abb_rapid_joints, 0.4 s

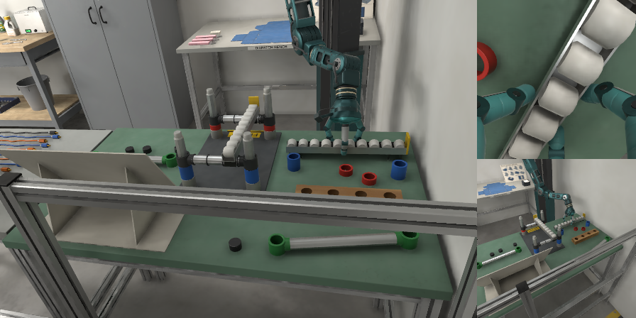R joints -97 19 75 -21 -60 -146, 53 470 37, 0 0 -100, -37 -93 0, 52, tips 0 -34 153, 31 18 152, -29 16 153. Torso joints 811. Base. Camera 482 1404 664, -8 -84 -54, -98 17 -11
MoveAbsJ [-97.4,18.9,75.2,-21.4,-59.7,-145.5], vmax, fine, tool0;
g_MoveTo 51.7;
Set_thumb [0.0,-34.3,152.7];
Set_index [30.6,17.6,152.2];
Set_middle [-28.5,16.5,152.6];
Set_torso [811.1];
Set_base [0.0,0.0,0.0];

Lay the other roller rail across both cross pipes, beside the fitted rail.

MoveAbsJ [-97.4,19.0,75.1,-21.4,-59.6,-145.5], vmax, fine, tool0;
g_MoveTo 37.7;
Set_thumb [0.0,-25.9,150.9];
Set_index [21.7,12.7,150.2];
Set_middle [-15.9,8.9,149.4];
